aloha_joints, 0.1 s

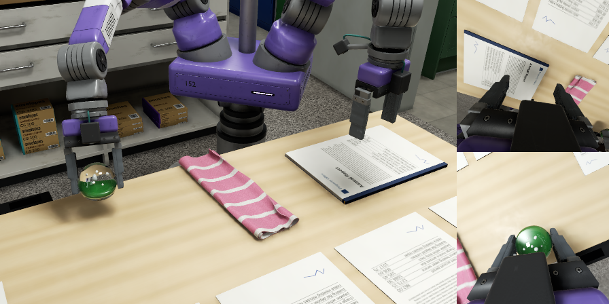R joints 0 67 8 45 -18 46 -23, 719 -101 69, 40 23 -89, 50 -87 0, 69. L joints 12 30 -7 78 -17 67 45, 496 373 162, 0 0 -100, 84 -55 0, 94. Torso joints 102. Camera 1381 320 602, -83 -22 -52, -27 96 2
[0.209, 0.525, -0.119, 1.360, -0.299, 1.167, 0.789, 1.00, 0.003, 1.169, 0.140, 0.782, -0.312, 0.801, -0.399, 0.74, 0.102]

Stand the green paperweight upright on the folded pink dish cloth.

[0.211, 0.523, -0.119, 1.362, -0.298, 1.166, 0.788, 1.00, -0.027, 1.117, 0.121, 0.891, -0.320, 0.746, -0.347, 0.57, 0.102]
